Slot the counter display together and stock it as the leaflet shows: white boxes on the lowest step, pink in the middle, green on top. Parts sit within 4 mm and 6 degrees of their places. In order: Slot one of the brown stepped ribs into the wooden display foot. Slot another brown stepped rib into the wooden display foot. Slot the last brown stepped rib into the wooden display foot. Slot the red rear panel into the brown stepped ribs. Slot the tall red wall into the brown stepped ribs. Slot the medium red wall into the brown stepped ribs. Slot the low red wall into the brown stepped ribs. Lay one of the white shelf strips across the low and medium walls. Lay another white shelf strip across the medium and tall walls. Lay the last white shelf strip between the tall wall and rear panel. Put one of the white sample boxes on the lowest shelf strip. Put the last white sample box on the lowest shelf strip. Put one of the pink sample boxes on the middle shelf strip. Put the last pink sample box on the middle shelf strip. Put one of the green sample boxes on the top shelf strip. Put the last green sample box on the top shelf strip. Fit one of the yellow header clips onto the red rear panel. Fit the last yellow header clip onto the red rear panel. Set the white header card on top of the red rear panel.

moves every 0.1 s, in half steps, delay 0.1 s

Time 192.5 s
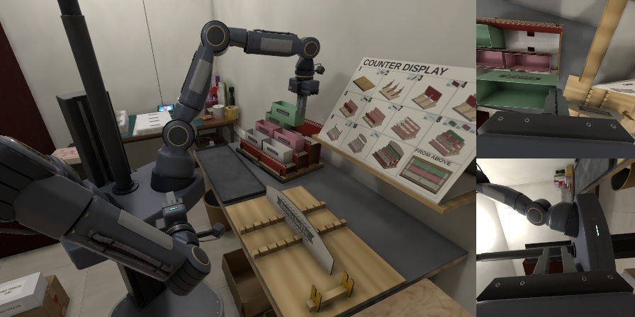C528 R456595381464500593500600500022e427536316 L566570481498600500551501414002e489505474

L568516570
L555540554502500499500
L538566538
L523580524
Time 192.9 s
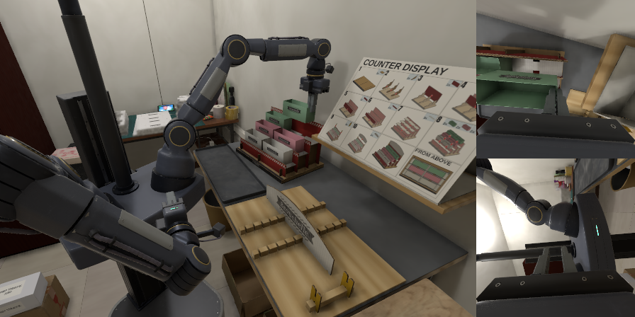C528 R456595381464500593500600500022e427536316 L579577493499600500551501414002e503515476

L509576513
L500556502
L497528497
L496510499
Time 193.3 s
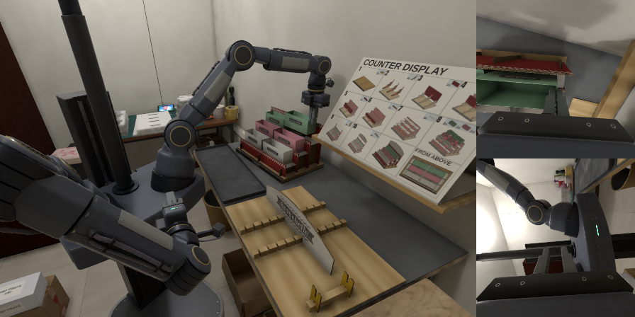C528 R456595381464500593500600500022e427536316 L580590494499600500551501414002e505518477

hold
hold
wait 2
L494496499
hold
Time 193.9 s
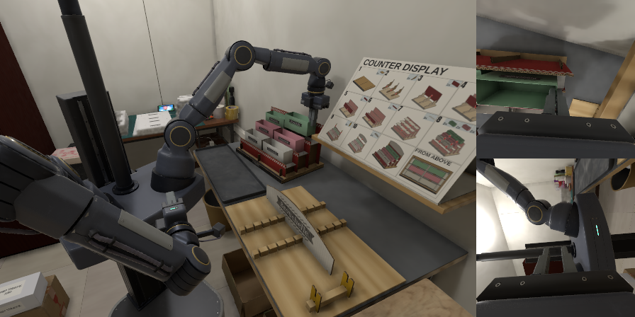C528 R456595381464500593500600500022e427536316 L580590494499600500552501414002e505517477

hold
hold
L501508502500500498500
L507518506
L507528506
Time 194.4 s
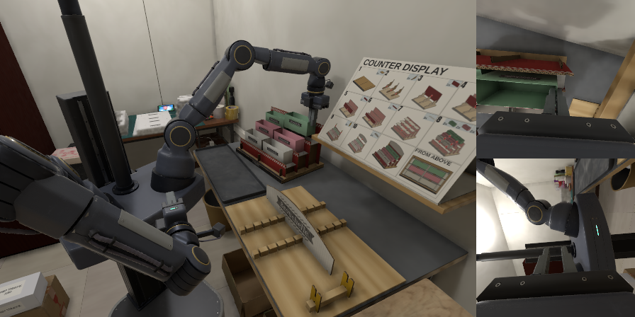C528 R456595381464500593500600500022e427536316 L580591495500600501551501414002e506518477

L503530503
L498526500
L496518499
L496508499
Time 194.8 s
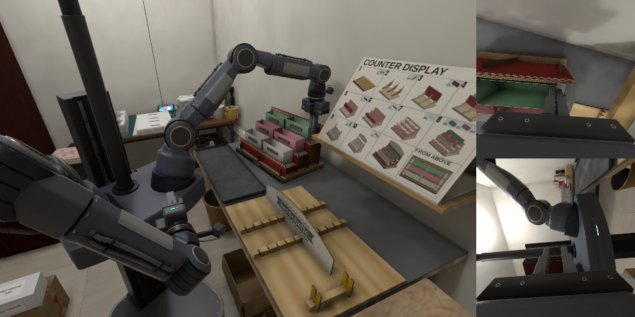C528 R456595381464500593500600500022e427536316 L582597495500600501552501414002e507520478

hold
hold
L498498500500500500514
L498498500500500500511
hold
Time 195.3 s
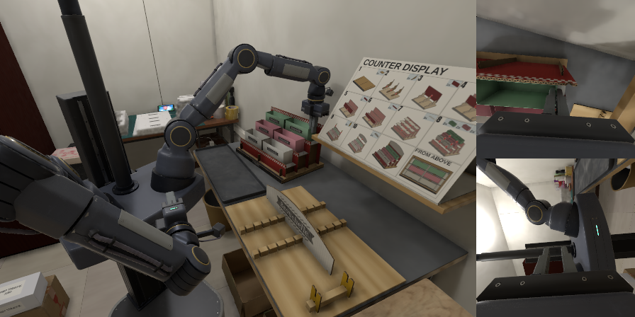C528 R456595381464500593500600500022e427536316 L582598495500600501552501414006e507520478

L496496499
hold
hold
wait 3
L496478499
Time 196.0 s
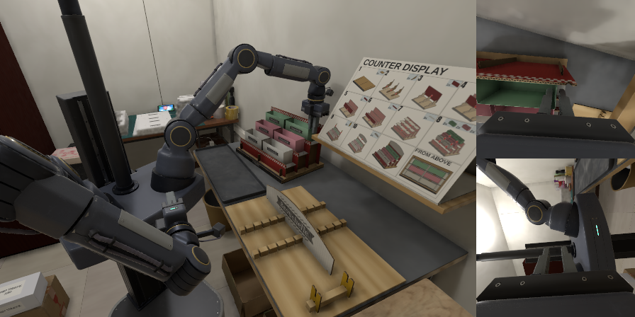C528 R456595381464500593500600500022e427536316 L582598495500600501552501414013e507520478

L495460497
L491454487500504498500
L484462473502508499500
L473466448503516497500
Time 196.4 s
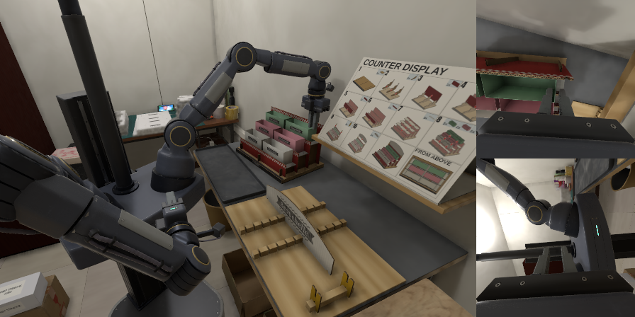C528 R456595381464500593500600500022e427536316 L581591493500600501550501413013e504516476

L462468425503524495500
L454468409502528492500
L452470400502532492500
L455474397501532494500
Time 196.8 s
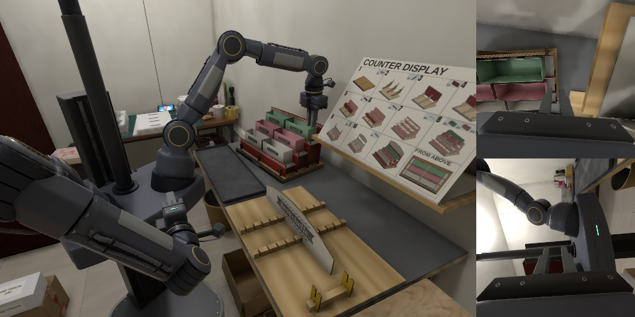C528 R456595381464500593500600500022e427536316 L574585478505600502535501406013e493507472

L459478398501532494504
L462482394501534494500
L460488390501536496500
L467494387499536498500
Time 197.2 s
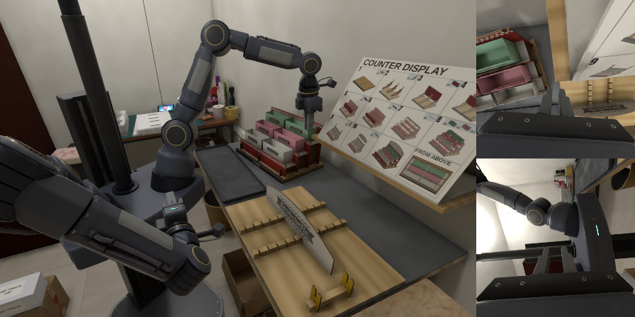C528 R456595381464500593500600500022e427536316 L566581456510599502512501401013e485502470

L474502385499536498505
L484514387500536500500e528510488
L494526388500538502497
L505538392500536502500
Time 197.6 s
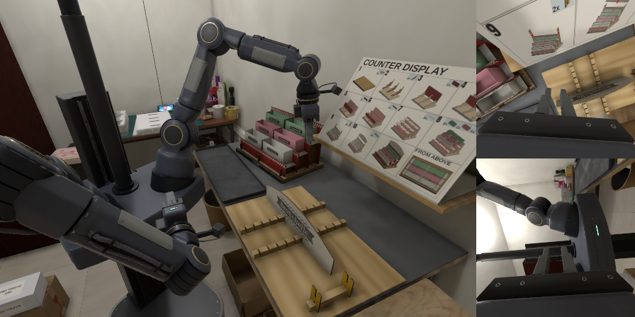C528 R456594381464500593500600500022e427536316 L562583433511599500486501401018e490503467

L509542393500536502500
L511544396500536500500
L511544394500536500500
L508544391498536500500
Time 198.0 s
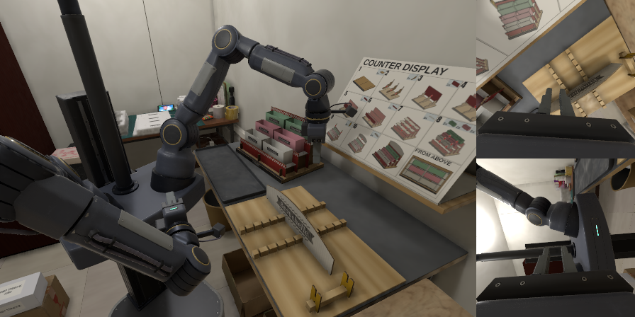C528 R456595381464500593500600500022e427536316 L564592411509600497460501408015e502510458

L505540394499534498500
L500538395499536498500
L500536395497536497500
L499538393497536497500
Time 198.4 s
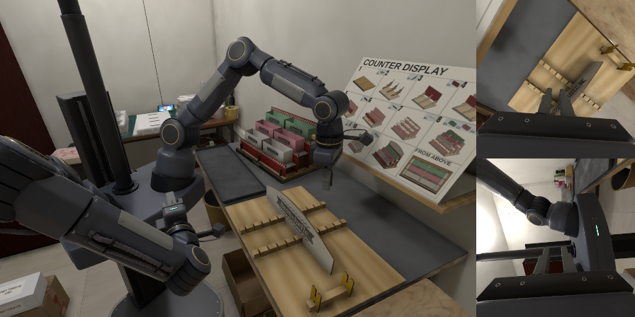C528 R456595381464500593500600500022e427535316 L566601389508600495439501421015e512519446

L499538393497534497500
L495536392497536497500
L493534393495536495500
L494534396495534495500
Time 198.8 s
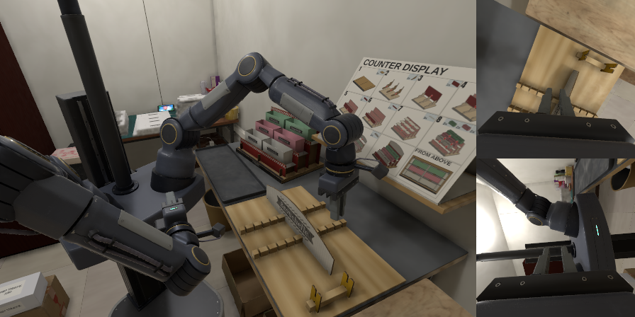C528 R456595380464500593500600500022e427535316 L566609366508599490421500439015e518529432

L496536398495534497500
L497536409496530499500
L497530427496524499500
L496530456497514497500
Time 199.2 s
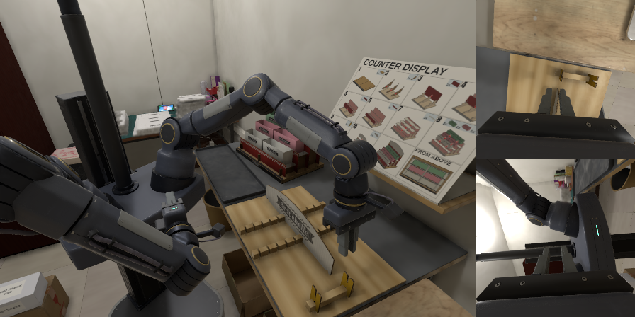C528 R456595380464500593500600500022e427535316 L565616346506599486409500459015e520542417

L498528483
L499518498
hold
hold
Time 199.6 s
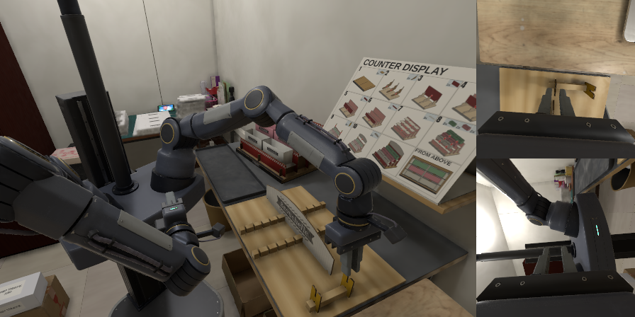C528 R456594380464500593500600500022e427535316 L565621342507599485407501462015e520544415

hold
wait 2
L497498503
hold
L499498504
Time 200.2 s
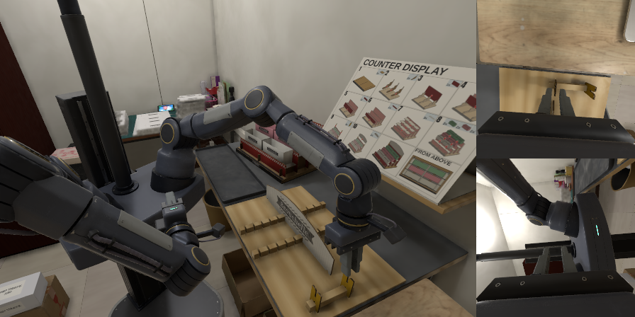C528 R456595380464500593500600500022e427535316 L565621342507599485407501462015e520544416

hold
hold
hold
L498518500e509520498
L498538500
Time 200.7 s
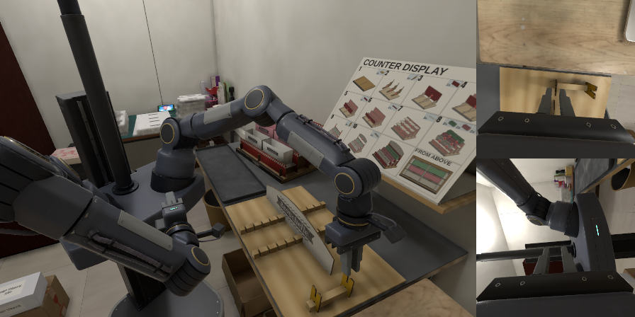C528 R456594380464500593500600500022e427535316 L565622342507599485407501462015e520545416

L500546502
L500538502
L498522501
hold
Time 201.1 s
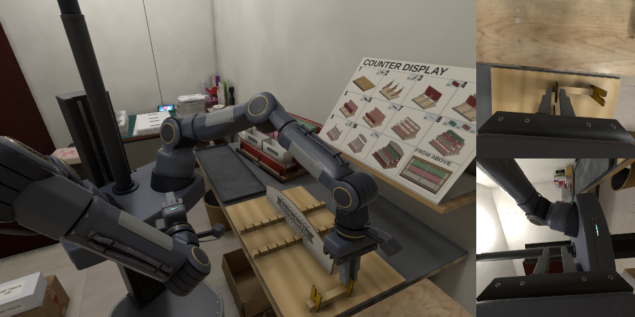C528 R456595380464500593500600500022e427535316 L566630342507599485407501462015e522549415

hold
L498498501500502500485
hold
hold
hold
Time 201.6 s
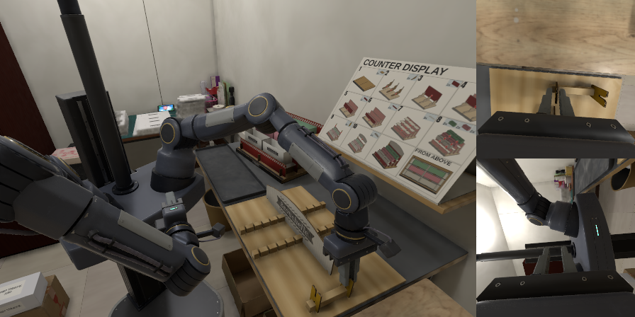C528 R456595380464500593500600500022e427535316 L565631342507599485407500463004e522549415

hold
hold
hold
hold
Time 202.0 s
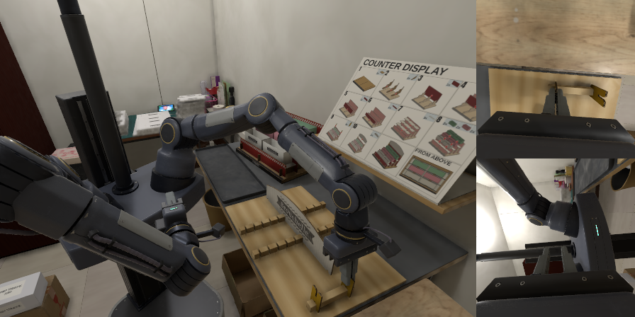C528 R456595380464500593500600500022e427535316 L566631342507599485407501463003e522549415

hold
hold
L498474501
L498450501
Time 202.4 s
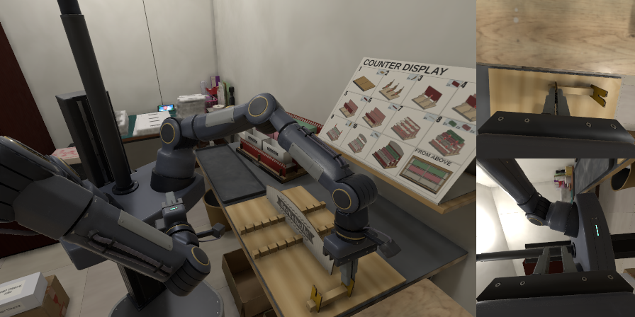C528 R456595380464500593500600500022e427535316 L566630342507599485407501463003e522549416

L498432508498498500500
L497432520498494500500
L499430547498488500500
L496436575498482500500
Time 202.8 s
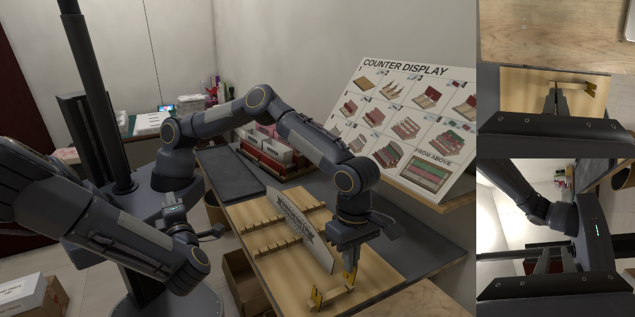C528 R456595380464500593500600500022e427535316 L565617345508598484408501460003e520539421

L495442598496474499500
L493448607496470499500
L494454610496470499500
L498456611499470498500
